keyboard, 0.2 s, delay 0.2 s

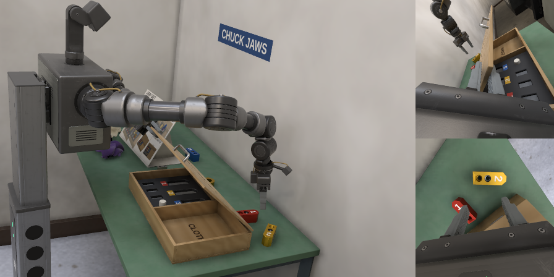R 288 734 1363, 14 99 -1, -10 1 -100, 65. L -135 626 1656, 59 18 -79, -61 74 -29, 14. Base. Camera 880, 4 35 93, 99 -12 0

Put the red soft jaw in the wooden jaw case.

R> a9 f16 w26 q7 l1 L> x1
